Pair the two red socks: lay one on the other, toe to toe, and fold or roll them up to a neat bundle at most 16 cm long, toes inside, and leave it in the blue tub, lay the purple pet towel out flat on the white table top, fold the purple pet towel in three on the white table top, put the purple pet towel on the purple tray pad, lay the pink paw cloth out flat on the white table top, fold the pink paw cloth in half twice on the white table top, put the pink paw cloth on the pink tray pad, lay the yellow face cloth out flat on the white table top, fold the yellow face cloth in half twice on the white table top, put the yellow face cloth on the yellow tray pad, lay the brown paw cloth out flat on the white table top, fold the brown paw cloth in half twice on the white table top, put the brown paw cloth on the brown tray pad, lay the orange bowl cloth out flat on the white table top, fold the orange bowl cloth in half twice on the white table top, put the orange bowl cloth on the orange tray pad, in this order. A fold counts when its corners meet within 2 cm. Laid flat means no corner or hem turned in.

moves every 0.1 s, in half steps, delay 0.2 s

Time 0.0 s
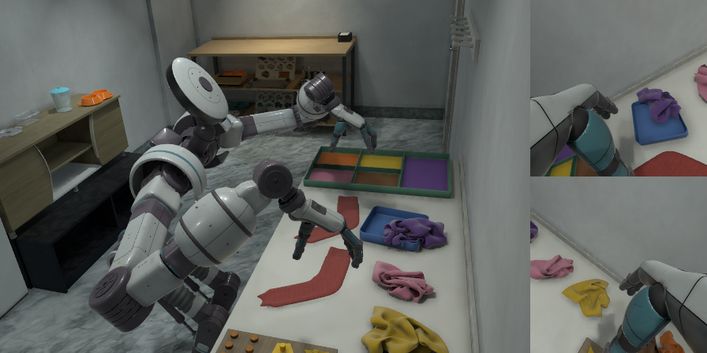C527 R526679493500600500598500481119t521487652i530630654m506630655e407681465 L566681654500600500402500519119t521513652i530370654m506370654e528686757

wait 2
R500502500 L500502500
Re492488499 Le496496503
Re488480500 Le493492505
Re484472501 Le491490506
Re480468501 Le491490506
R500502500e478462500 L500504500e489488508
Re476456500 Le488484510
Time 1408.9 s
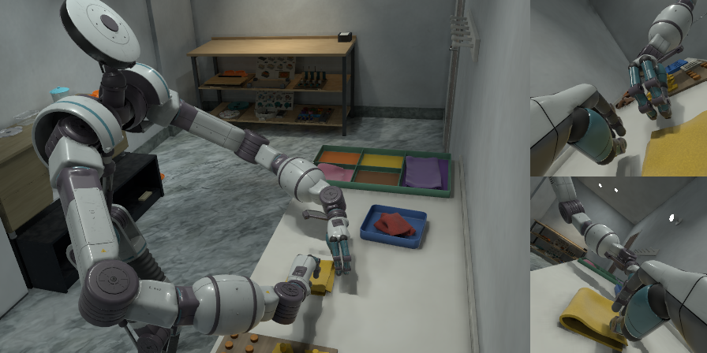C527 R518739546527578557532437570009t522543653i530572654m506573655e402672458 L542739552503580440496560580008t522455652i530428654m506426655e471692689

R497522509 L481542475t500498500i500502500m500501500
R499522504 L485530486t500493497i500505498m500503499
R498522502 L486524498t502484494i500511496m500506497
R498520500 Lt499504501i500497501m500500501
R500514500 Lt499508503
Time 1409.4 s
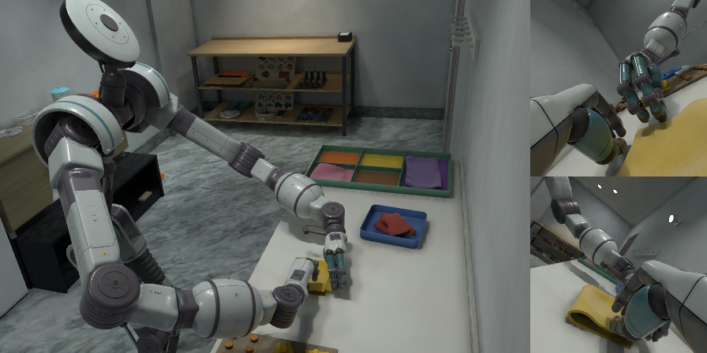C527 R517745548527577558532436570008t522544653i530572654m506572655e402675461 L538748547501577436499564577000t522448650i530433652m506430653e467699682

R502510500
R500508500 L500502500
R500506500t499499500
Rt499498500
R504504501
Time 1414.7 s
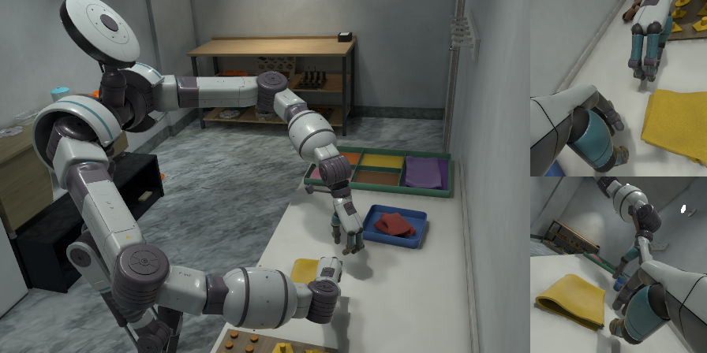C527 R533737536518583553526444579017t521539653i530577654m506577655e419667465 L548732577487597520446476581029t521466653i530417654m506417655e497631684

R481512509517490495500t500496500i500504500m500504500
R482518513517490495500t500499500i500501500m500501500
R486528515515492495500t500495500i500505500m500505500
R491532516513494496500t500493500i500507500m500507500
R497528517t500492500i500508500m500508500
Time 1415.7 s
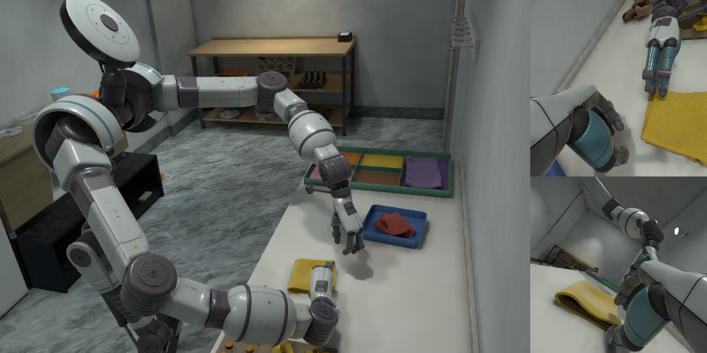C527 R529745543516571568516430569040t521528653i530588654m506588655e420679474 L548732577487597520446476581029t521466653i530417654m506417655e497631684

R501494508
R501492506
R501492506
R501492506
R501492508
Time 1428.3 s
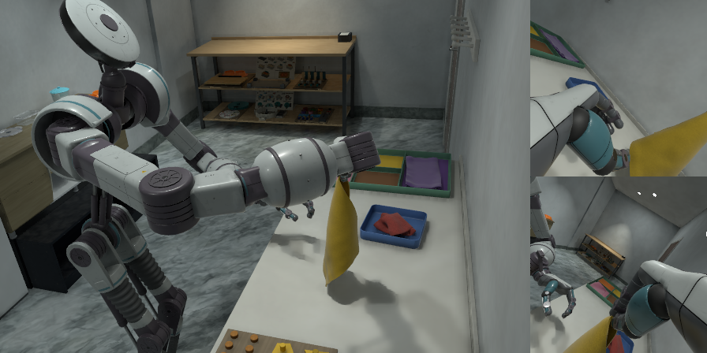C527 R545655556502591542505458591000t519547653i530560654m507559654e443622472 L516712598549526417414500449040t521472653i530412654m506412655e413713729

hold
hold
hold
hold
hold
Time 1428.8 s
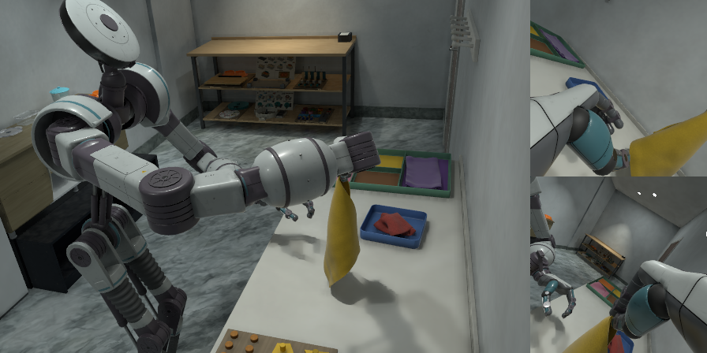C527 R545655556502591542505458591000t519547653i530560654m507559654e443622472 L516712598549526417414500449040t521472653i530412654m506412655e413713729

hold
hold
hold
hold
hold
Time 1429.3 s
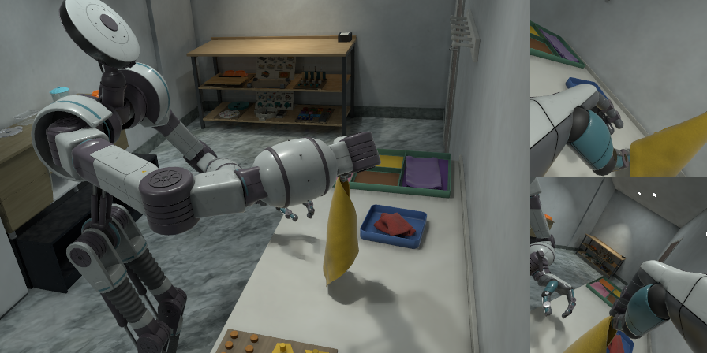C527 R545655556502591542505458591000t519547653i530560654m507559654e443622472 L516712598549526417414500449040t521472653i530412654m506412655e413713729

hold
hold
hold
hold
hold
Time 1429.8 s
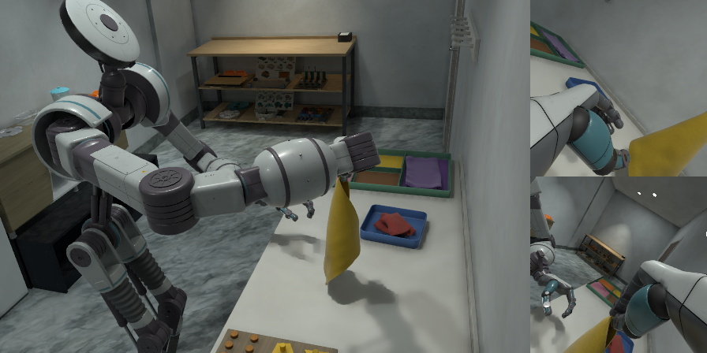C527 R545655556502591542505458591000t519547653i530560654m507559654e443622472 L516712598549526417414500449040t521472653i530412654m506412655e413713729

hold
hold
hold
hold
hold
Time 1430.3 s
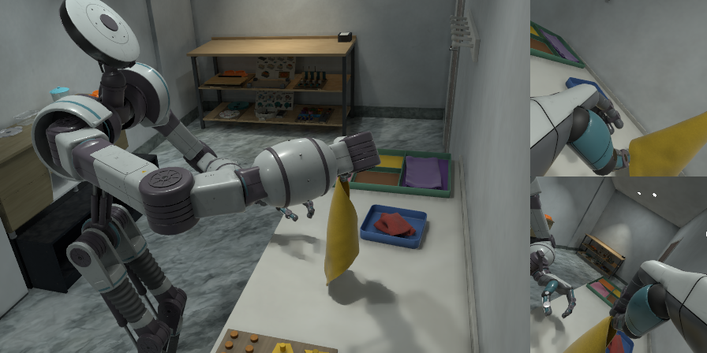C527 R545655556502591542505458591000t519547653i530560654m507559654e443622472 L516712598549526417414500449040t521472653i530412654m506412655e413713729

hold
R500500500498496500500 L511500506500502500500
R500498500498492500500 L524498512500504500500
R500498502496486499500 L538498520500508500500e527470526
R503500504496482499500 L545500525500510500500
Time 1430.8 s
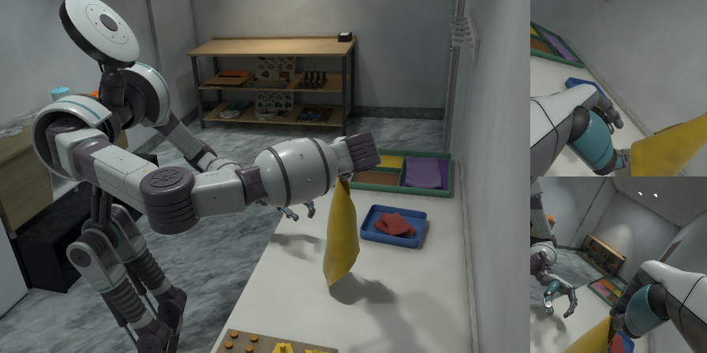C527 R545655555501591541503459591000t519547653i530560654m507559654e443622472 L518712598549526417414500450040t521472653i530412654m506412655e414713729

R501500504496480499500 L553500525500512500500i500501500
R500500502494480501500 L555500523500514500500
R500498502494478501500 L556498517500514500500e543460523
R500498502494478499500 L553500513500514500500m500501500
R500500502494478499500 L552500507500514500500t501497500i500502500
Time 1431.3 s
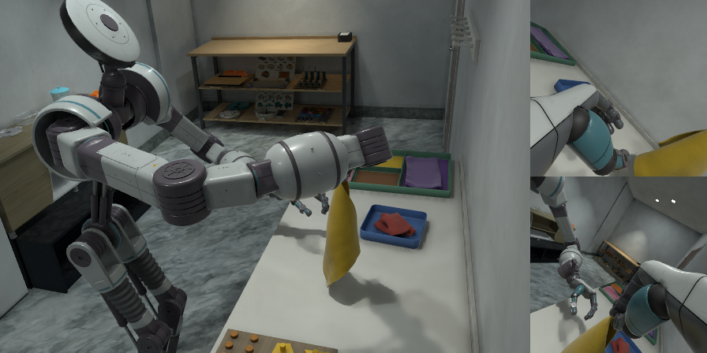C527 R545655556495593537486462592000t519547653i530560654m507559654e451621480 L531712604539526411408500460039t521472653i530412654m506412655e423702736

R500498502492476499500 L551496503502512500500t501500500i499500500
R500500502492476499500 L548496498502512500500
R500500502491476497500 L548498494500514502500t500501500
R498500502491476497500 L547500490500514502500e552464497
R498498502491474495500 L547498488502512500500i501501500
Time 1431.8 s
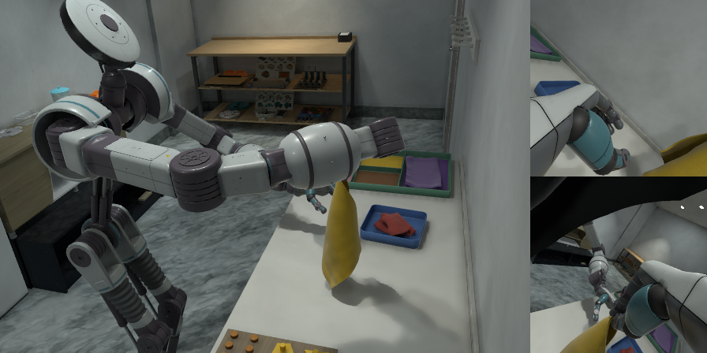C527 R545655556489595530467468589000t519547653i530560654m507559654e458619490 L544712604528526407404500471038t522471653i529413654m506413654e435695737

R501500504489474496500 L546498484502512500500
R501500504489476496500 L546498482500514500500t500499500
R499498504491476497500 L543496480500514500500t500498500i500501500m500501500
R498500502493478497500 L537498479502512500500t500494499i500503499m500503499
R500500502493482497500 L529498481502508500500t500501500i499500500m500501500
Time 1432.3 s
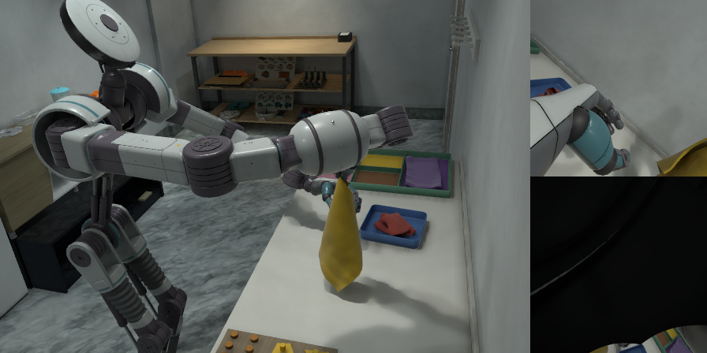C527 R544655556487597521447476581000t519548653i530560654m507560654e464615499 L556711599516526405401500484037t522471653i530414654m506413654e448687733

R500498502493488497500 L520498484500506500500t500501500i500499500
R498498500496494499500 L508498490
Lm500499500
L500500500
hold
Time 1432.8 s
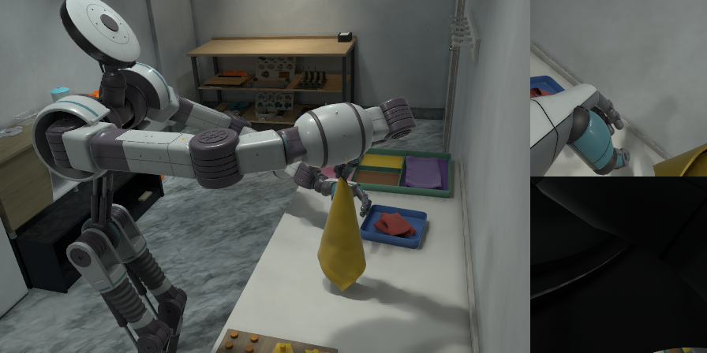C527 R544655556487598516439480576000t519548653i530559654m507560654e466614503 L560711596511526404401500488036t521470653i530414654m506414654e454684730

hold
hold
hold
hold
hold
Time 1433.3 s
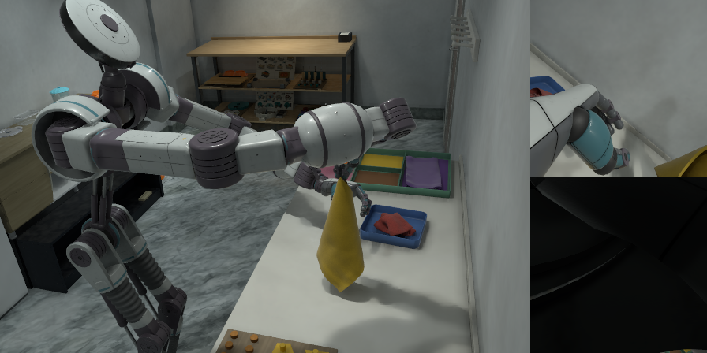C527 R544655556487598516439480577000t519548653i530559654m507560654e466614503 L560711596512526404401500488036t521470653i530414654m506414654e454684730

hold
hold
hold
hold
hold
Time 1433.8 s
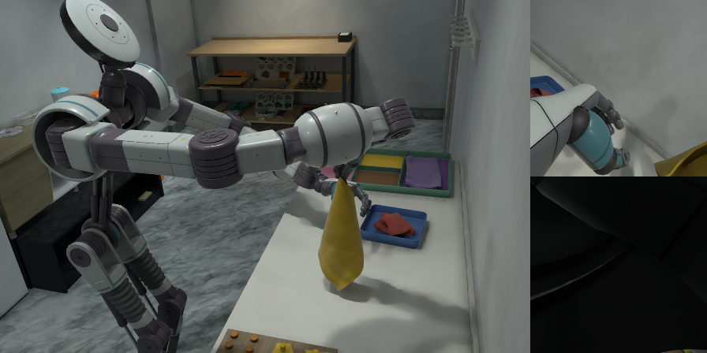C527 R544655556487598516439480577000t519548653i530559654m507560654e466614503 L560711596512526404401500488036t521470653i530414654m506414654e454684730

hold
hold
hold
hold
hold
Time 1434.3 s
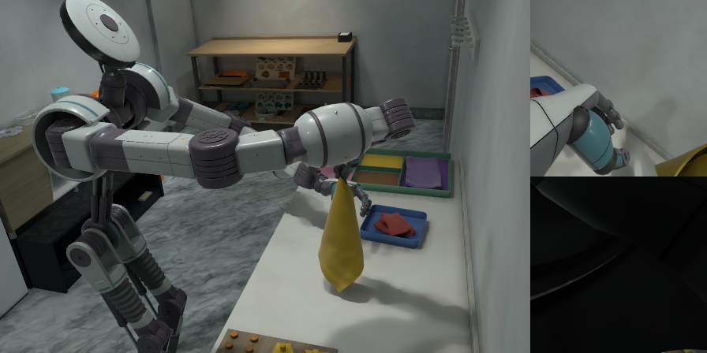C527 R544655556487598516439480577000t519548653i530559654m507560654e466614503 L560711596512526404401500488036t521470653i530414654m506414654e454684730

hold
hold
hold
hold
hold
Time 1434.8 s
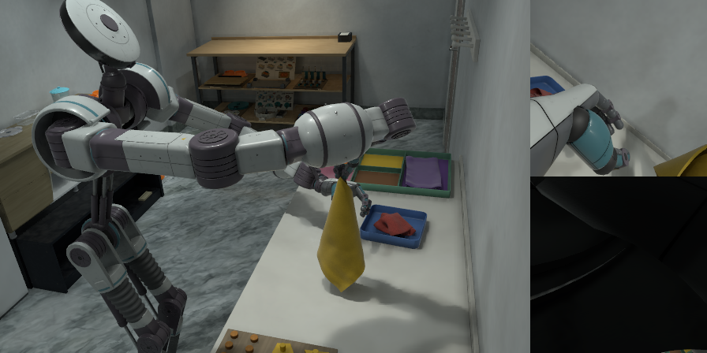C527 R544655556487598516439480577000t519548653i530559654m507560654e466614503 L560711596512526404401500488036t521470653i530414654m506414654e454684730

hold
hold
hold
hold
hold
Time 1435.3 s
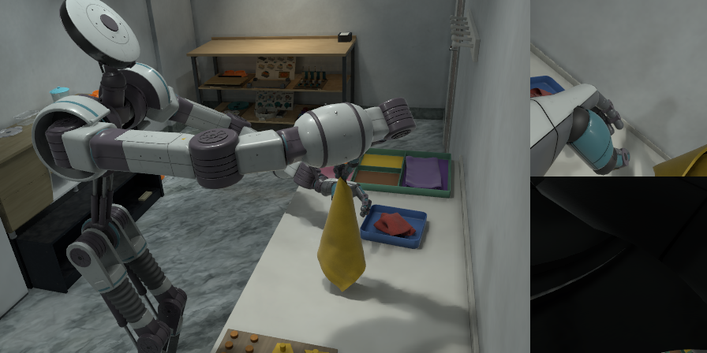C527 R544655556487598516439480577000t519548653i530559654m507560654e466614503 L560711596512526404401500488036t521470653i530414654m506414654e454684730

hold
hold
hold
hold
hold
hold
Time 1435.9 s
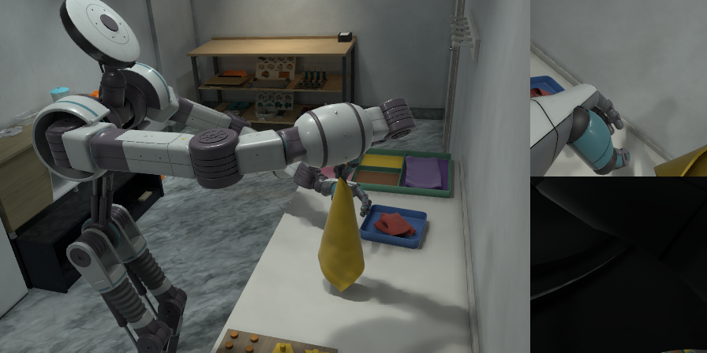C527 R544655556487598516439480577000t519548653i530559654m507560654e466614503 L560711596512526404401500488036t521470653i530414654m506414654e454684730

hold
hold
hold
hold
hold
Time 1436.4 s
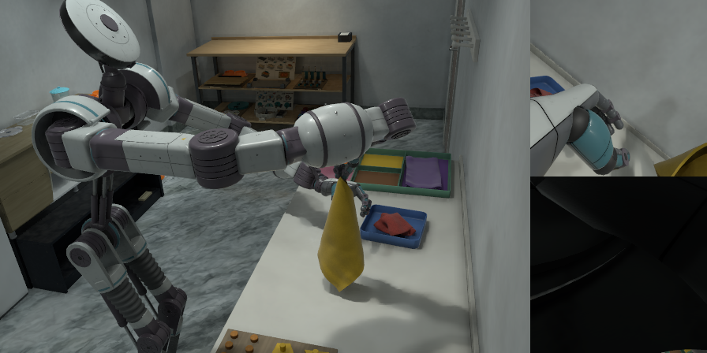C527 R544655556487598516439480577000t519548653i530559654m507560654e466614503 L560711596512526404401500488036t521470653i530414654m506414654e454684730

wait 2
L486490498502494502500
L471482495502488502500t500497500i500502500m500501500e483508509
L457472489502484500500t500500501i500500501
L449470485502478500500t500498500i500501500
L446470479502474500500t501492499i500505499m500504499
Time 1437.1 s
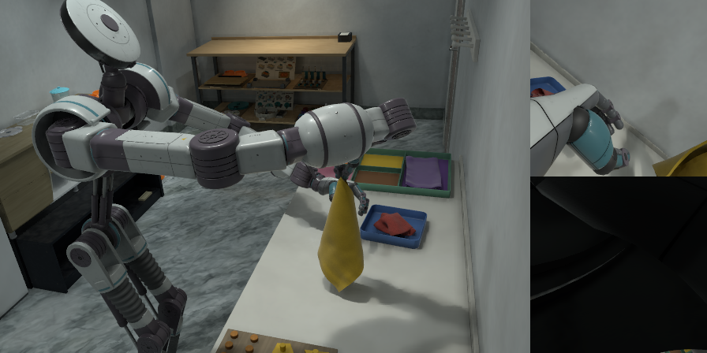C527 R544655556487598516439480577000t519548653i530559654m507560654e466614503 L557709596517527405402500483034t521469653i530414654m506414654e451686732

L448474472502472500500t500499500i500502500m500501500e475550474
L458480467502472500500t500499500i500502500
R502500500 L467486461502472502500t499503501i500499501m500500501
L476494457502470502500
L483500452502470500500i500501500m500501500e497560415
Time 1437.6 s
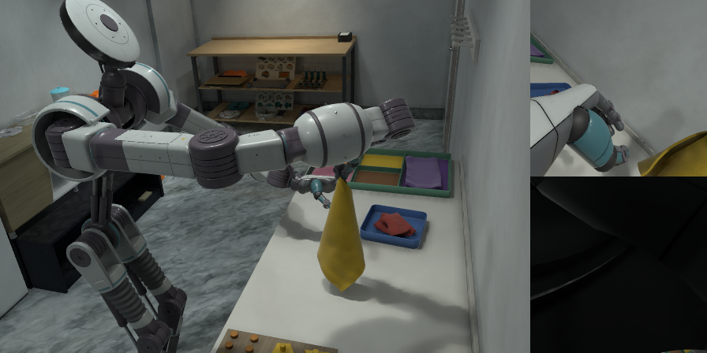C527 R544655556487598516439480577000t519548653i530559654m507560654e466614503 L545702590538529412408500460030t522466653i530417655m506416654e445698724

L489510449500472500500m500501500
L493512448500474500500t500499500m500501500
L494516456502478502500e498542419
L496514466502484502500
L499506482500490500500
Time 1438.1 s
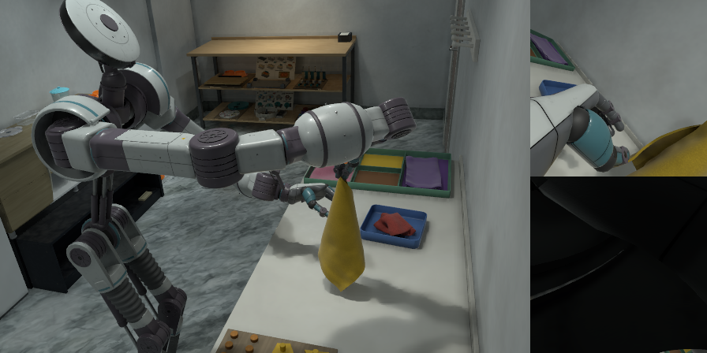C527 R544655556487598516439480577000t519548653i530559654m507560654e466614504 L542703578558530424421500439029t521467653i530418655m506417655e444712702

L501504492500496500500
hold
L500500500
hold
hold
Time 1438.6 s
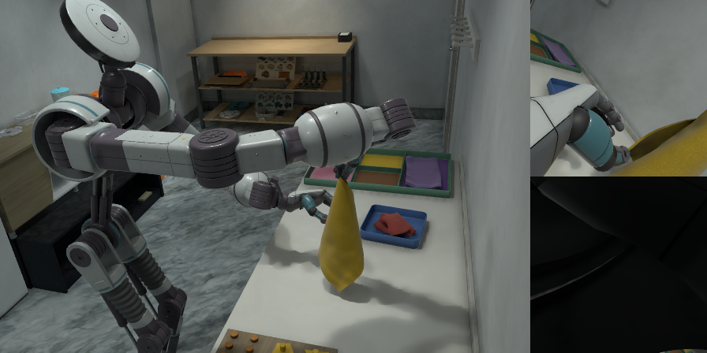C527 R544655556487598516439480577000t519548653i530559654m507560654e466614504 L542704575562531428424500435029t521467653i530418655m506417655e444714698

hold
hold
hold
hold
hold
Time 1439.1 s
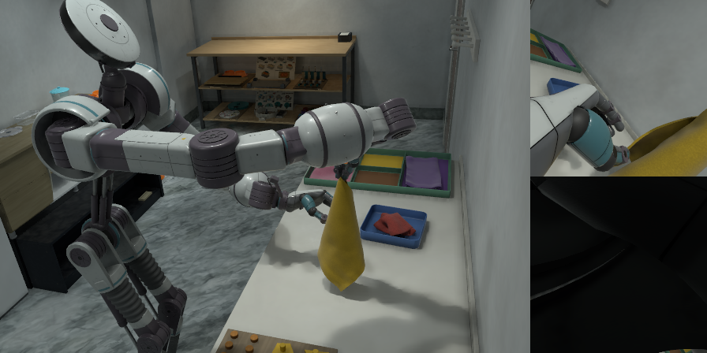C527 R544655556487598516439480577000t519548653i530559654m507560654e466614504 L542704575562531428424500435029t521467653i530418655m506417655e444714698

hold
hold
hold
hold
hold
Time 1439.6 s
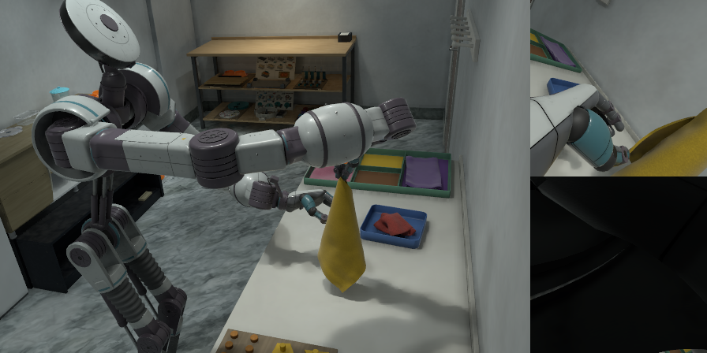C527 R544655556487598516439480577000t519548653i530559654m507560654e466614504 L542704575562531428424500435029t521467653i530418655m506417655e444714698

hold
hold
hold
hold
hold
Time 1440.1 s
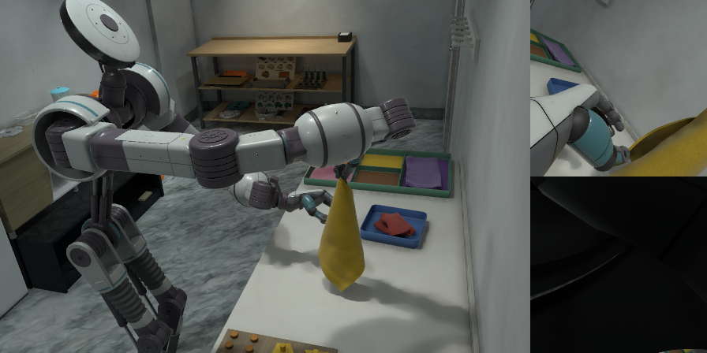C527 R544655556487598516439480577000t519548653i530559654m507560654e466614504 L542704575562531428424500435029t521467653i530418655m506417655e444714698

hold
hold
hold
hold
hold
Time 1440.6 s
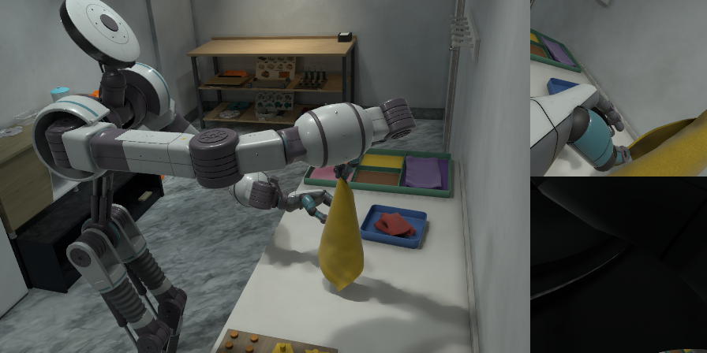C527 R544655556487598516439480577000t519548653i530559654m507560654e466614504 L542704575562531428424500435029t521467653i530418655m506417655e444714698

hold
L501502494
L502504487t500501500i500499500m500499500
L503504481
L506506479e509500482
L510508478
L515510479
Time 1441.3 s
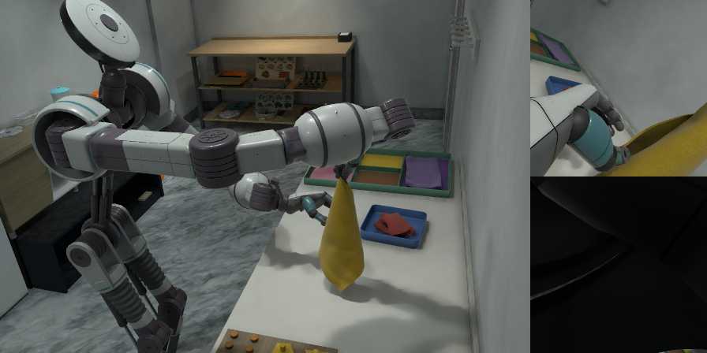C527 R544655556487598516439480577000t519548653i530559654m507560654e466614504 L543705572562531428424500435030t521467653i530417655m506417655e445715694

L517510479
L521508480t500499500i500501500m500501500
L519506480
L517508483
L514508487e510496488
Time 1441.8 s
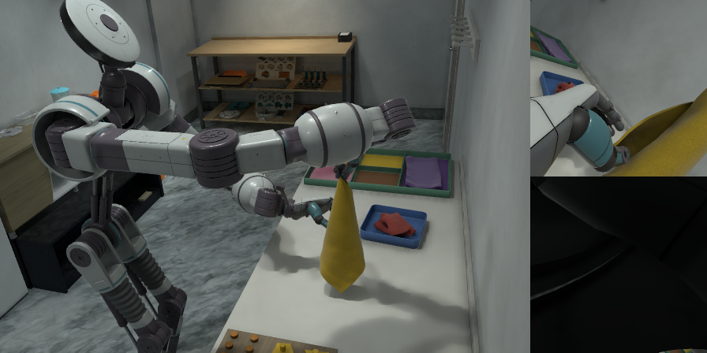C527 R544655556487598516439480577000t519548653i530559654m507560654e466614504 L548707566562531428424500435029t521467653i530417655m506417655e447715688

L511506492
L506502497
hold
hold
Lt500496500i500504500m500504500
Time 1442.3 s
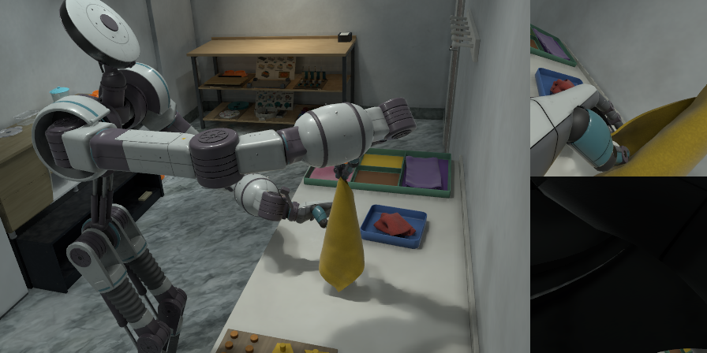C527 R544655556487598516439480577000t519548653i530559654m507560654e466614504 L550709564562531428424500435029t521467653i530418655m506417655e448715686

L502500500t500497499i500502499m500501499
Lt501487497i500508498m500504499
Lt500498500i500502500m500502500
Lt500497499i500502500m500501500
Lt501488497i500508498m500505499
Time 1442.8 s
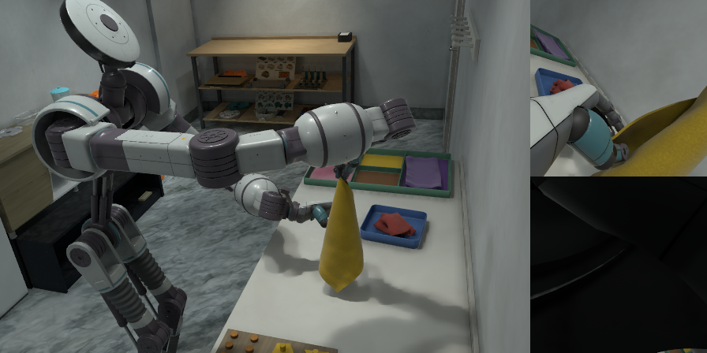C527 R544655556487598516439480577000t519548653i530559654m507560654e466614504 L550709564562531428424500435015t522458652i530424653m506421654e448715686

Lt500502501i500500501m500501500
Lt500497500i500502500m500502500
Lt500493498i500505499m500504499
Lt501490497
Lt501485495i499510497m500507498
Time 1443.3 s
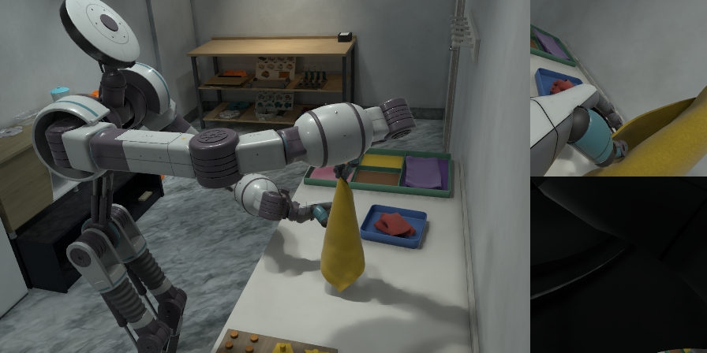C527 R544655556487598516439480577000t519548653i530559654m507560654e466614504 L550709564562531428424500435008t522454651i530427653m506424654e448715686

L502500502t502480492i499514495m501508498
Lt503480492i499515494m501507498
L502500502t504480492i500516494m500505498
L502500502i500517493m500505498
Lt504480491i499518493
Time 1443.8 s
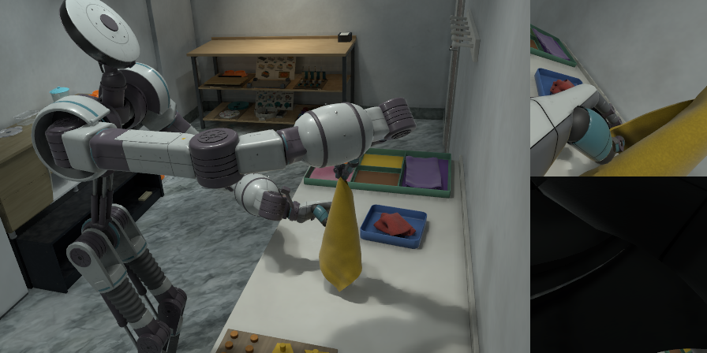C527 R544655556487598516439480577000t519548653i530559654m507560654e466614504 L550709564562531428424500435000t521447650i530429653m506432652e448715686

Lt503480491m501505498
hold
Lm500505498
Lt504479491i500519492
hold
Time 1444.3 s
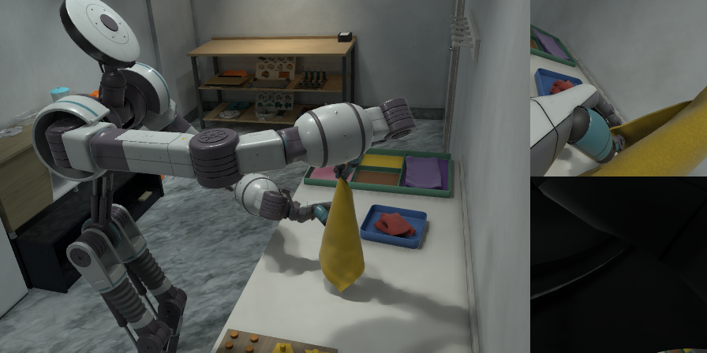C527 R544655556487598516439480577000t519548653i530559654m507560654e466614504 L551709565562531428424500435000t521447650i529429654m506433652e448714686

hold
hold
hold
hold
hold
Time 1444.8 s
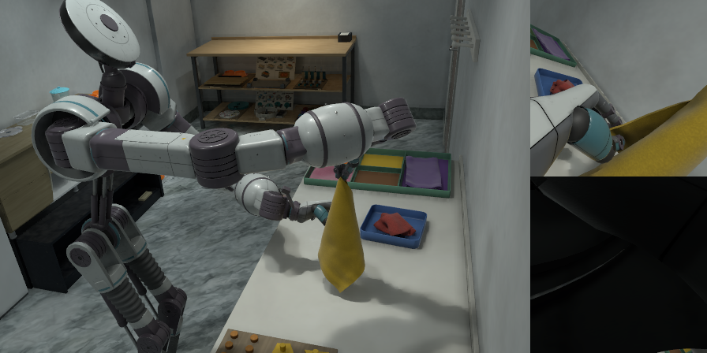C527 R544655556487598516439480577000t519548653i530559654m507560654e466614504 L551709565562531428424500435000t521447650i530429654m506433652e448714686

hold
hold
hold
hold
hold
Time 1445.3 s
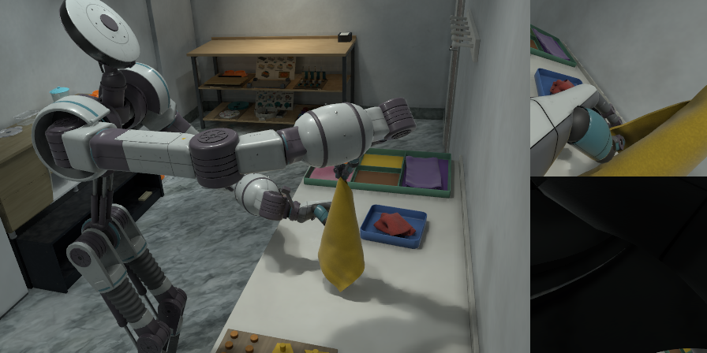C527 R544655556487598516439480577000t519548653i530559654m507560654e466614504 L551709565562531428424500435000t521447650i530429654m506433652e448714686

R500500500505494495500
R498502498510486490500
R497502496512478486500 L500498500
R499502496513474481500 L500496500502502500500
R499500496513472481500 L502494502504502499500
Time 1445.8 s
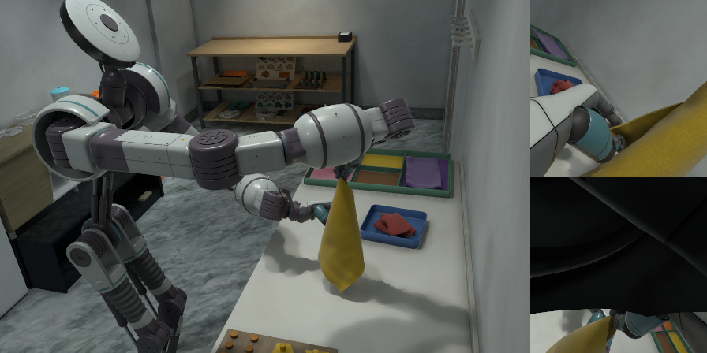C527 R544655556491598520431479569000t519548653i530559654m507560654e465615503 L551709564562531428424500435000t521447650i530429654m506433652e448714686

R499502496511472482500 L502496502504502499500
R499502496507472483500 L502496502504502499500
R499502494507472483500 L503496504506504499500
R499502494505472483500 L503496504506504497500
R501504494505474483500 L505496503506506497500
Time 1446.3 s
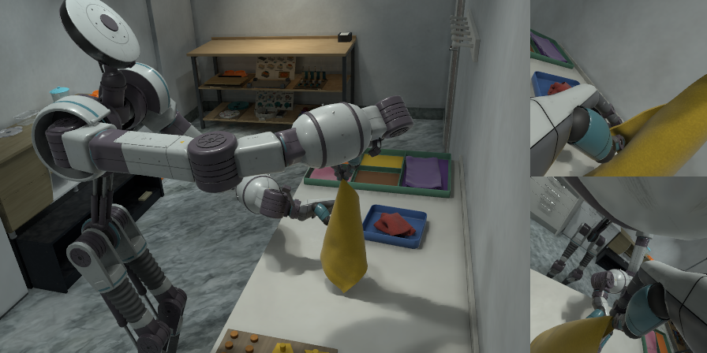C527 R545656555501596529413487548000t519548653i530559654m507560654e465615502 L551707565561534428423503437000t521447650i530429654m506433652e450713688

R501502494503474481500e497486494 L505496503508506499500
R501502492503472481500e494476491 L507492505508506499500
R501500492501472482500e492470491 L507492503508506499500
R501506492501474482500 L505494505510506498500
R503500491501476482500e490472490 L507492505510508498500
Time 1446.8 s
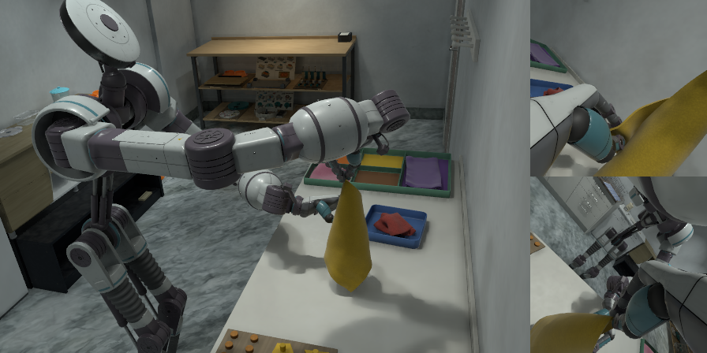C527 R545657553509594533403501525000t519548653i530559654m507560654e464611500 L552706566558537427420509441000t521447650i530429654m506433652e453710691

R502502489499476482500e490466490 L507492505512508498500
R502502487497474482500 L507492505511508496500
R500506488497474482500 L507494507512508498500
R502504487497476482500 L509492506512510498500m501505498e520472523
R502500487497476480500 L509486507511510496500
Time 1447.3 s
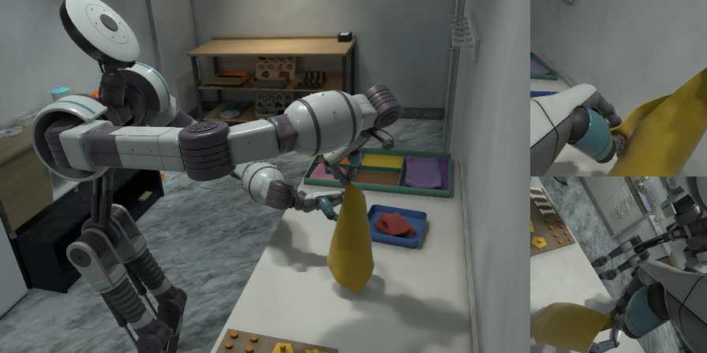C527 R546658551517592536401517502000t519548653i530559654m507560654e461606497 L554705567554543428416516448000t522447650i530429654m506434652e456705695

R502504487495476483500 L510490508514510498500
R502506487495476483500 L510490508514510498500
R502504487493476483500 L511486506514510498500
R503504485493478483500 L509490507514510498500
R503506485493478483500 L509488506513510496500
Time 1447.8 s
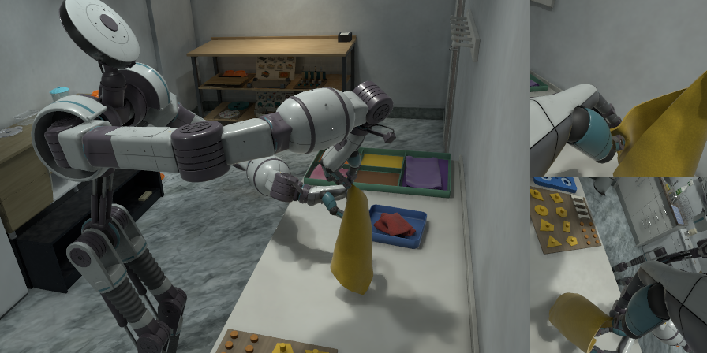C527 R547658548523590537407531482000t519548653i530558654m507560654e459604493 L556702569549550429413524457000t522447650i530429654m506434652e461699700

R503506485493478483500 L510488508516512497500e522462523
R502506487491476483500 L512486508516512497500
R502506486489478484500e485484482 L512486508516512497500
R503508485489478484500 L510488508516512497500
R503506485489478484500 L510484508515512495500
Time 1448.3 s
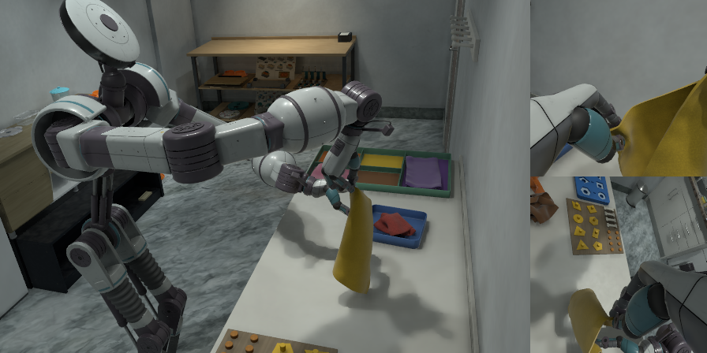C527 R548660544529589536420543459000t518548653i530558653m507560654e455602488 L559699571543559432410532470000t522447650i530429654m506434652e467689705

R503506485489478484500 L512482508515512495500e522456519
R503508485489478486500 L512482508516512497500
R503510485489478486500 L512482508516512497500
R504510487487480486500 L509484506514510498500
R503506491492486491500 L507490505510506498500
